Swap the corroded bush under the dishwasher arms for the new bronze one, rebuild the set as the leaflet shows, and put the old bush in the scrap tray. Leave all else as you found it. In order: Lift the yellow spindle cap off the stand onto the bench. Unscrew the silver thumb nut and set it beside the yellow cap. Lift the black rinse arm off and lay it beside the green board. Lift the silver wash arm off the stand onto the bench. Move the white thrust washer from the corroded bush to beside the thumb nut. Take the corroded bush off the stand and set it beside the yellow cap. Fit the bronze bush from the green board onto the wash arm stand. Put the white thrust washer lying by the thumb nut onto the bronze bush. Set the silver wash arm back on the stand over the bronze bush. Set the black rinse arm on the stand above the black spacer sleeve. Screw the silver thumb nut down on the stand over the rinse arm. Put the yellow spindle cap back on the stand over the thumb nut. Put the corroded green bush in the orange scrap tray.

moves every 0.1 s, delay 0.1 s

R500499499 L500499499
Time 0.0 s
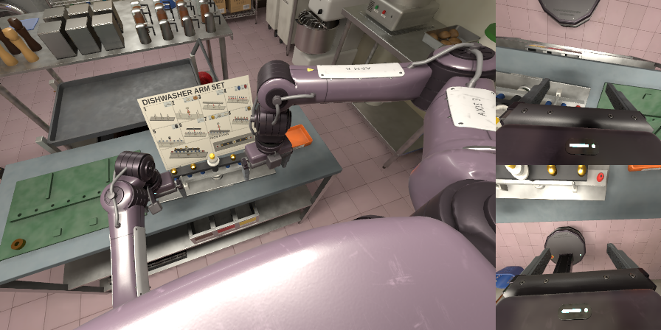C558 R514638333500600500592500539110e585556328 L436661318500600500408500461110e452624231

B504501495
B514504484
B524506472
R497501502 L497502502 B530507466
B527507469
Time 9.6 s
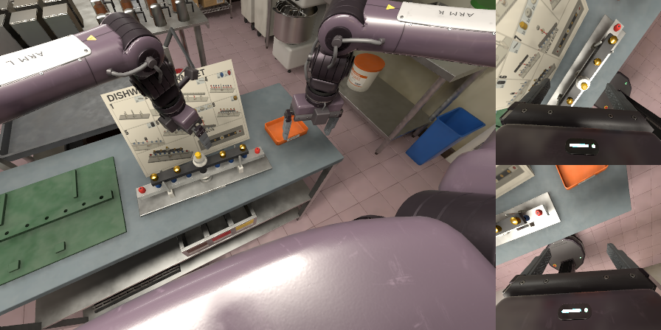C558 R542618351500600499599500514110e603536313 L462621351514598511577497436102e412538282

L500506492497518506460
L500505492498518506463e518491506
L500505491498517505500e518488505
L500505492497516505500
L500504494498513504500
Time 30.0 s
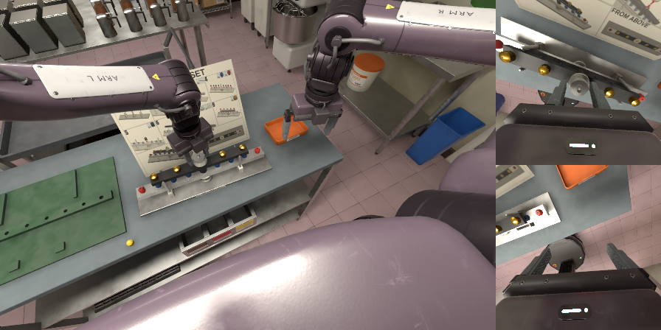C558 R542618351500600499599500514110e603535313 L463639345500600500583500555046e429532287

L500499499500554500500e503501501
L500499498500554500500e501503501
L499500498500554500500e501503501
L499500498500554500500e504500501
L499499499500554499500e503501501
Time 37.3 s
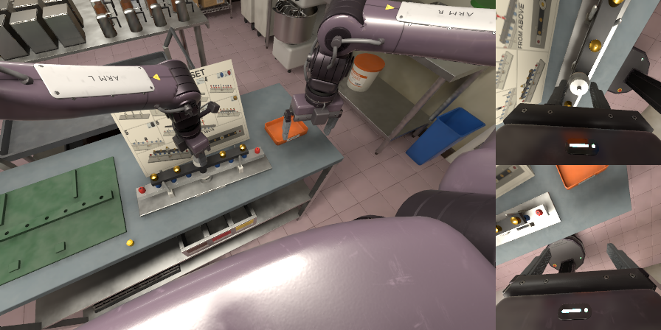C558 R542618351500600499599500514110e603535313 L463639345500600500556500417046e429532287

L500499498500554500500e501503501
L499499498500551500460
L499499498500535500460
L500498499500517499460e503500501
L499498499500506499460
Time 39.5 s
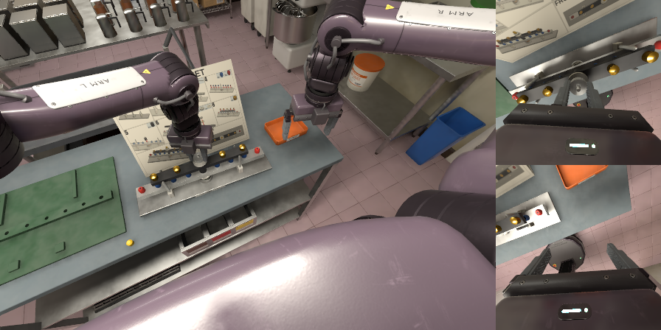C558 R542618351500600499599500514110e602535313 L463638345500600500600500506031e422545287

L498499499500446500500e503500501
L498499499500446500500e503500501
L498499499500446500500e503499501
L497499499500446500500e502500501
L497500499500446500500e503500501
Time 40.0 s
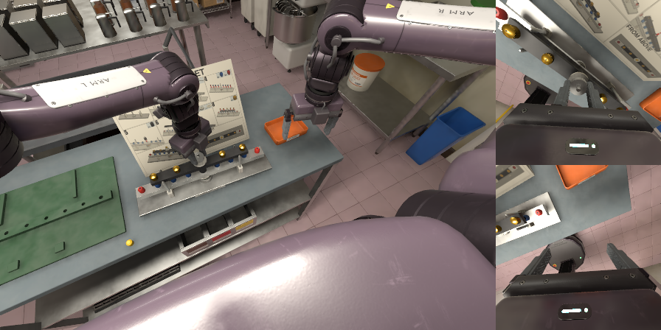C558 R541617351500600499599500514110e602535313 L463638345500600500545500589031e422544287

L497500499500446500500e502502501
L497500499500446500500e502502501
L497500498500446500500e503499501
L497500498500446500500e503501501
L498500498500446500500e502503501
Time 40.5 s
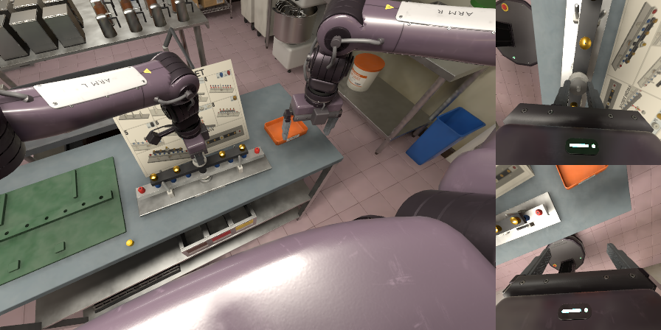C558 R541618351500600499599500514110e602535313 L463639345500600500446500584031e422544287

L498500498500446500500e503499501
L498500498500446500500
L498500498500446500500e502505501
L498500498500449500515
L498500498500465500500e502503501
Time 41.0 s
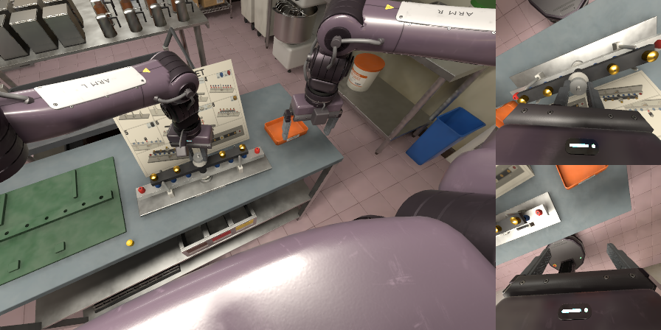C558 R542618351500600499599500514110e602535313 L463638345500600500400500495031e422545287

L498500498500483500500
L498500498500494500500
L499499498500502499500
L501499498500521500500
L501499498501541500500
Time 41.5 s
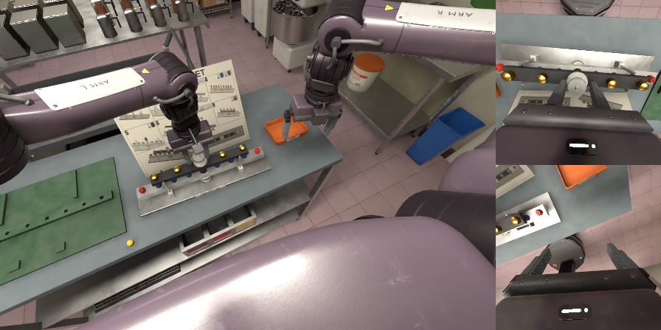C558 R542618351500600499599500514110e603535313 L463639345500600500407500463046e422546287

L501499498501549500500
L500499498500550500500e510487502
L499499499500550500500
L499499499500550500500
L499500498500550500500
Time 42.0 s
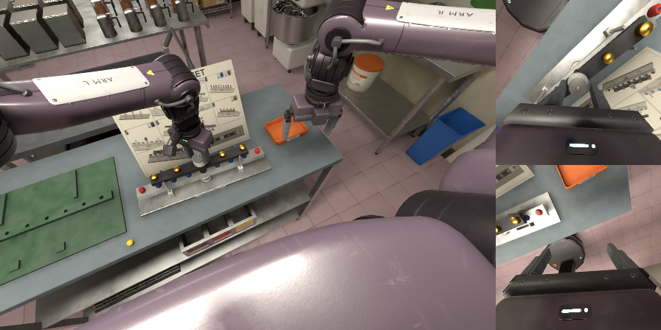C558 R542618351500600499599500514110e603535313 L463639345500600500413500548046e424540287

L499499498500550500500e512486501
L499499498500549500500
L500499498500549500500
L499499499500550500500e506498501
L499499499501550500500e502501501
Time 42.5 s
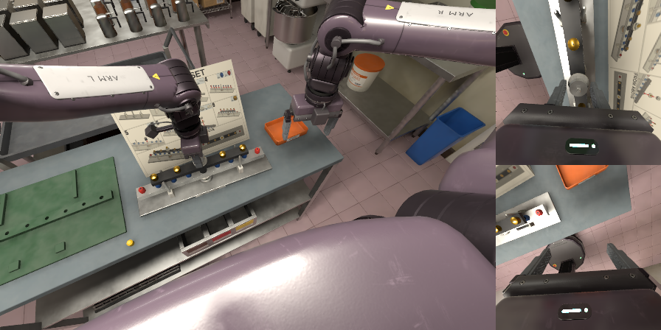C558 R542618351500600499599500514110e603535313 L463639345500600499490501599046e429532287

L499500499501550499500e501502501
L499499499500550500500e502503501
L500499498500550500500e503502501
L500499498500550500500e503501501
L499499498500550500500e502502501
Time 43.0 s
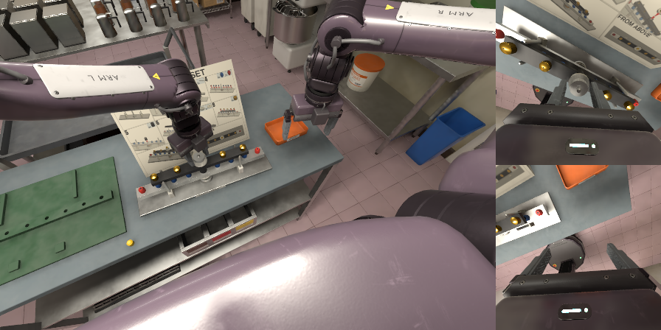C558 R542618351500600499599500514110e603535313 L463639345500600500576500565046e429532287

L500500498500550500500e502503501
L500500498500550500500e503501501
L499499498500550500500e503500501
L499499499500550500500e502502501
L500499499500549499500e501503501
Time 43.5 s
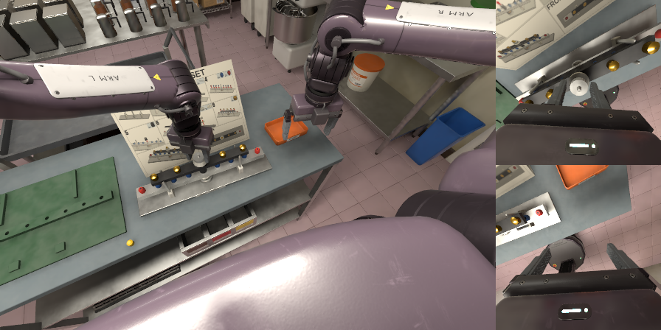C558 R542618351500600499599500514110e603535313 L463639345499600500596500474046e429532287

L500499498500549499500e502502501
L499499498500547500460e503501501
L499499499500533500460
L500498499501517500460e502502501
L500498498501507500500
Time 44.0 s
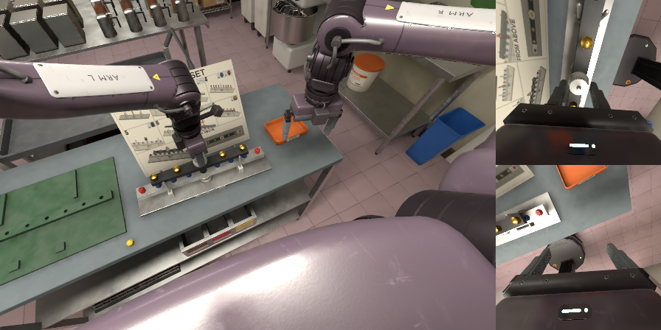C558 R542618351500600499599500514110e603535313 L463639345500600500544500410046e429531287

L499499498500502500461
hold
L499499499
hold
hold
L499499499500477500500
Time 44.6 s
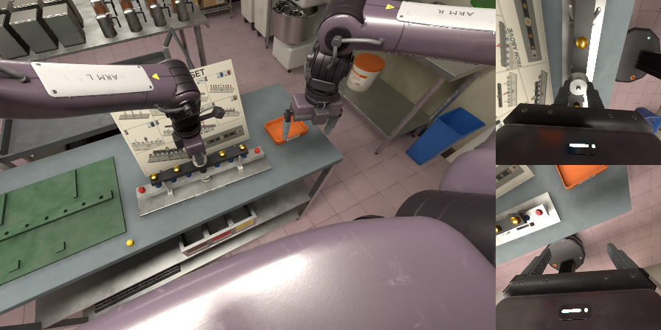C558 R542617351500600499599500514110e602535313 L463638345500600500538500408031e429531287

L499499499500455500500
L499499499500448500500
L499499499500448500500
L499499499500448500500
L499500499500448500500
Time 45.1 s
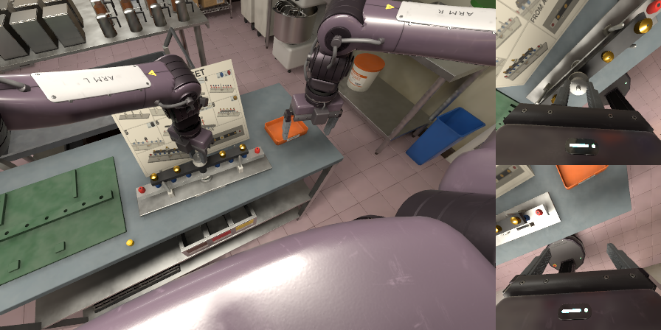C558 R542618351500600499599500514110e602535313 L463638345500600500594500466031e425537287

L499500499500448500500
L499500500500448500500e498513501
L498500499500447500500e501506501
L498500499500447500500e503501501
L498500499500448500500e503501501
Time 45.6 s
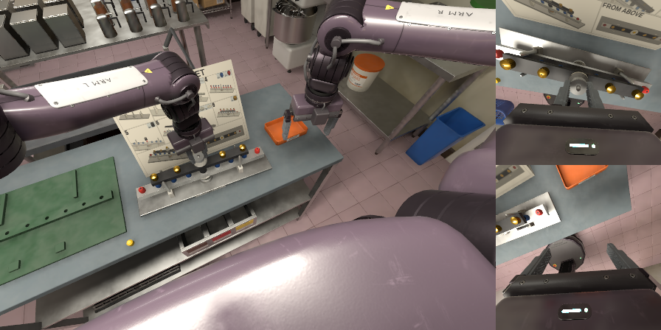C558 R542618351500600499599500514110e602535313 L463638345500600500579500562031e423544288

L498500499500449500500e503501501
L498500499500448500500e502503501
L498500499500448500500e502503501
L498500499500448500500e503501501
L498500499500448500500e503501501
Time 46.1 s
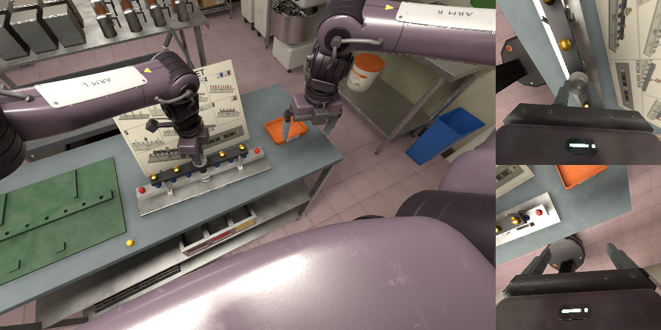C558 R542618351500600499599500514110e602535313 L463638345500600500491500600031e423544288

L498500499500448500500e503501501
L498500498500448500500e503500501
L498500498500448500500e503501501
L498500498500448500500e503502501
L499500498500448500500e502504501
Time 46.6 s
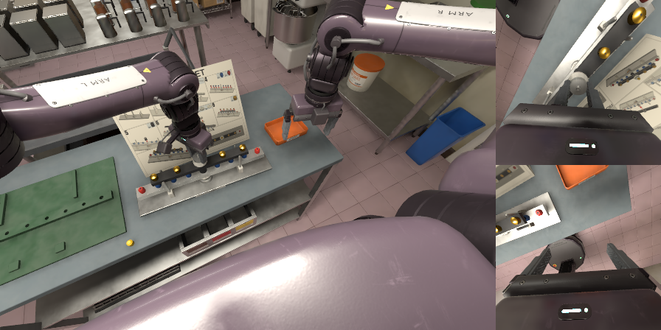C558 R542618351500600499599500514110e602535313 L463638345501600500411501545031e423544287

L499500498500452500500e503500501
L499498498500471500500
L499496498500490500500
L499496498
hold
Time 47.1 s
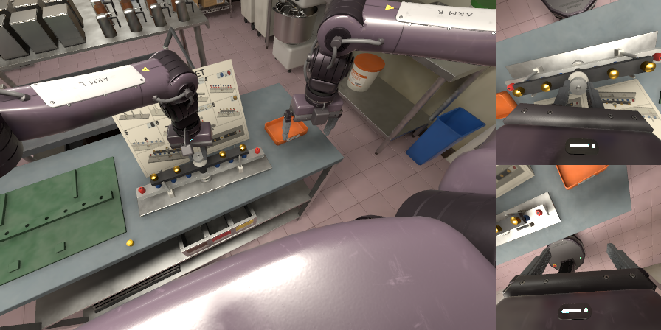C558 R542618351500600499599500514110e602535313 L463638345501600500400501490031e422544287

hold
hold
L499487498
L499476497500501500500e503483499
L495473493500506500500e499476496
L491478487500511501500e493481494
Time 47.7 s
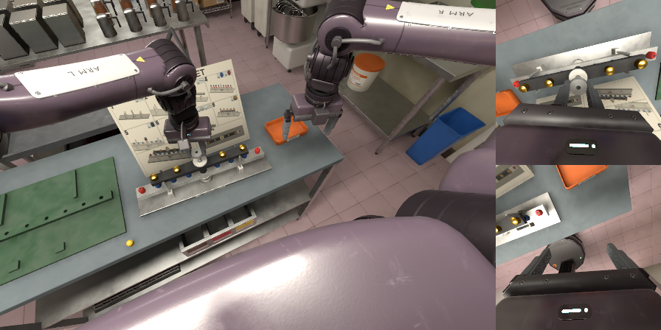C558 R542618351500600499599500514110e603535313 L463631344500600500400500492031e422540286

L487489482500515500500e486488492
L484501479500517500500e482492490
L482507478500518500500
L481508477500519500500
L481509477499519500500
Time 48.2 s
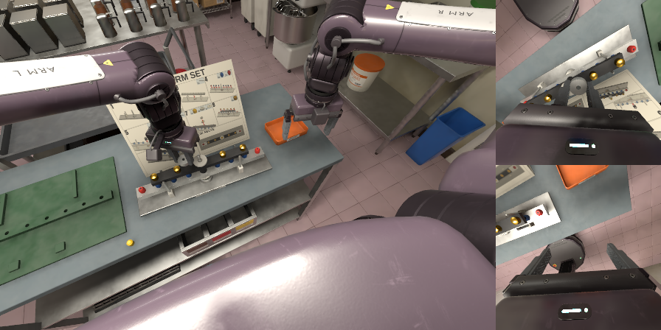C558 R542618351500600499599500514110e603535313 L455629335500600500403500523031e413532281

L482509477499519500500
L482509477500519500500e480503487
L482509477500518500500
L482510477500518500500
L482510478500519500500
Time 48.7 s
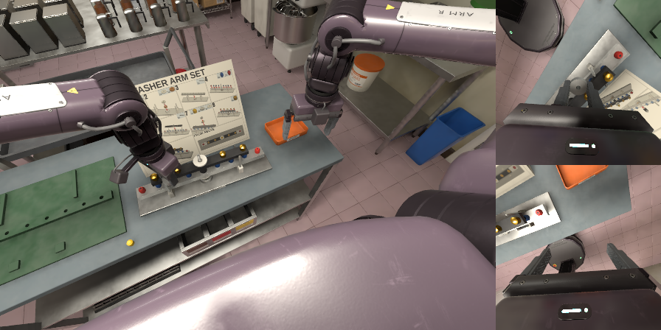C558 R542618351500600499599500514110e603535313 L445635323500600500418500557031e401533273

L483511478500519500500
L484513479500519500500
L484514480500519500500
L485515481500518500500
L486517482500518500500e492502492
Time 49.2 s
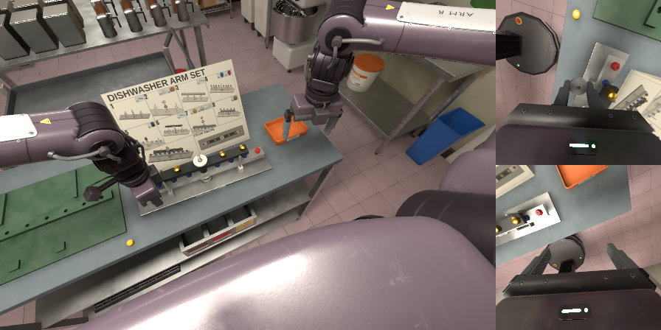C558 R542618351500600499599500514110e603535313 L436642312500600500444500583031e393533266

L486518483500519500500e491508492
L488519484500519500500e488517490
L489522485500518500500e487525489
L490524487500519500500e488528490
L491527489500519500500e492528493
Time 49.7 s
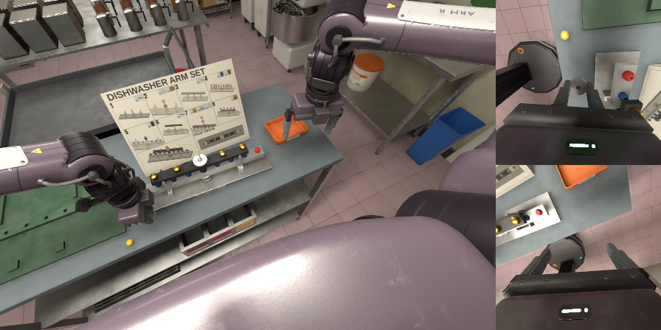C558 R542617351500600499599500514110e603535313 L429653303500600500477500597031e387540260

L493531491500518500500e496526497
Re498501502 L495531494501517500500e499527498
L498526497501512500500e501522500
L499521498500507500500e504515504
L500512498e504507505
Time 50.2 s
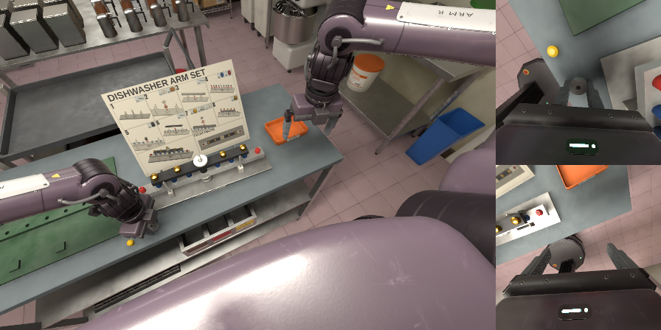C558 R542618351500600499599500514110e603535313 L427670300500600499506501600031e385555258

L501505499501501500515
hold
hold
L500501499
R500499499 L499500499
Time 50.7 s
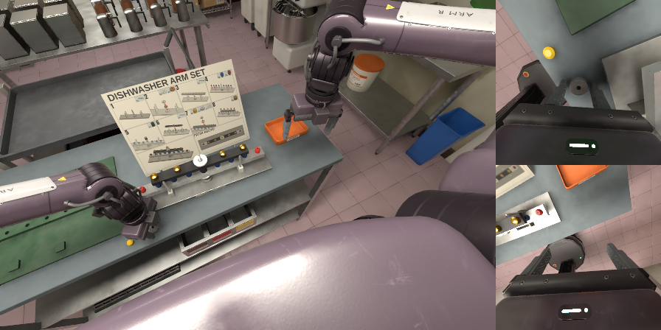C558 R542618351500600499599500514110e603535314 L427672300500600500508500600046e386556259

hold
hold
hold
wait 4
L500499500
hold
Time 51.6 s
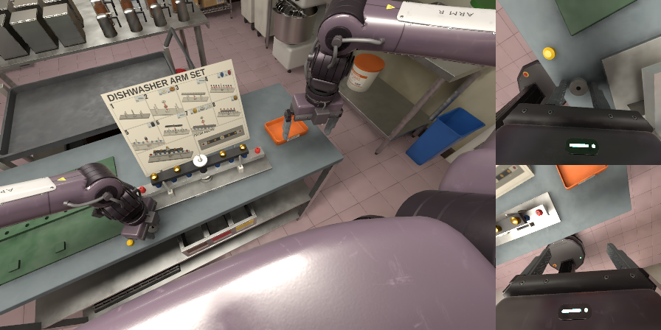C558 R542617351500600499599500514110e603535313 L427672300500600500508500600046e386556258

hold
hold
L500493498500501500500
L500486498500502500500
L499481499500507501500
L499479499501512501500
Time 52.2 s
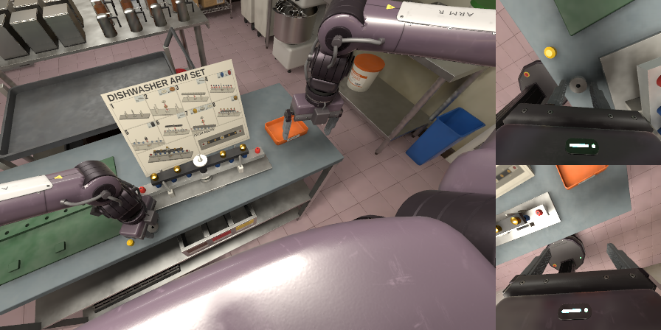C558 R542618351500600499599500514110e603535313 L427669300500600500510500600046e385555258

L500476500501516502500
L501475501502518502500
L501475502502518502500
L501476502501518502500e501481500
L501476502502519502500e502481500
